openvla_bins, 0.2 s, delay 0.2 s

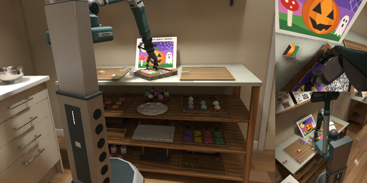R 106 -190 1716, -20 96 18, 76 4 64, 55, tips 14 11 125, 21 80 125, 4 81 125. Base. Camera 402, -6 -95 -31

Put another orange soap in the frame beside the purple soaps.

128 121 126 128 128 128 151 129 129 128 128 128 128 128 128 128 128 128 128
